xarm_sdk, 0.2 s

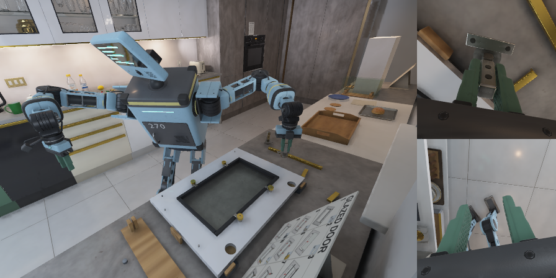R 473 -301 164, 0 0 -100, -26 -97 0, 40. L 116 634 104, 0 0 -100, -5 100 0, 17. Base. Camera 978 446 610, -86 -21 -47, -21 98 -5
right.set_servo_cartesian([473.3, -300.9, 163.8, -179.9, -0.1, -14.9])
right.set_gripper_position(312)
left.set_servo_cartesian([116.2, 633.7, 104.1, 179.9, 0.0, -177.1])
left.set_gripper_position(134)
base.move(0.0, 0.0, 0.0)

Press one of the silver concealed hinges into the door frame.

right.set_servo_cartesian([473.5, -300.7, 163.4, -180.0, -0.1, -14.9])
left.set_servo_cartesian([141.2, 635.4, 126.1, 179.9, 0.0, -169.6])
left.set_gripper_position(0)
base.move(-0.1, 0.1, 0.0)
